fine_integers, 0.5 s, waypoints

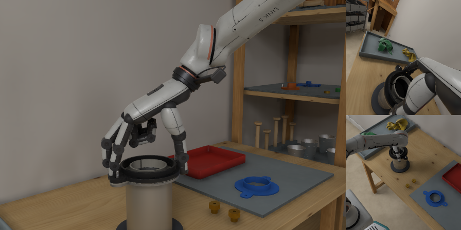R 596 151 158, 0 2 -100, 52 85 2, 128, tips 21 -6 177, 34 143 178, 9 142 178, -14 57 87, -30 57 78. Base. Camera 27 574 404, 74 -64 -18, -65 -76 0
59581,15051,15765,-8502,-30238,-295,12782,2093,-634,17670,3387,14313,17822,926,14243,17782,-1383,5696,8656,-2964,5716,7792,0,0,0

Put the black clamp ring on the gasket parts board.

59619,15019,16805,-8475,-30253,-283,11285,2216,4094,17765,3267,12015,18212,906,12053,17795,-1469,5868,8042,-3024,5922,7227,13,-5,1
